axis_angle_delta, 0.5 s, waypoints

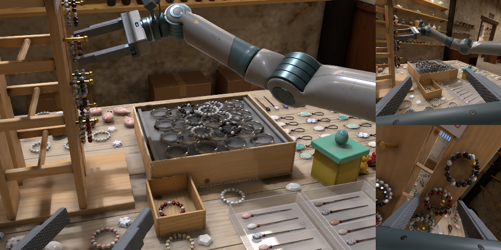R 991 -245 382, 73 65 -21, 67 -64 38, 91. L 579 153 303, 20 -98 -7, -95 -21 25, 128. Camera 264 446 666, 45 -76 -46, -86 -51 0

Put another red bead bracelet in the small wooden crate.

right position: 0.0 0.0 -0.1; rotation: -0.31 0.88 0.36 0.2; gripper: 6.5
left position: 0.0 0.0 0.0; rotation: 0.41 -0.91 0.04 0.1
